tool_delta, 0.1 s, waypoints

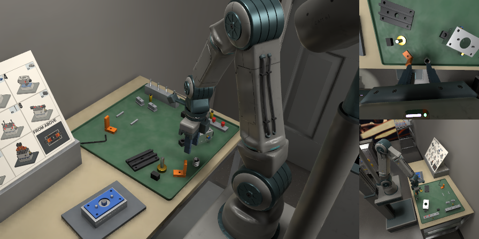R 104 815 907, 0 100 0, 49 0 87, 38. Base. Camera 922, 5 62 79, 100 -8 0

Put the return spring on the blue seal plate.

R488529531499500516500 B500500500
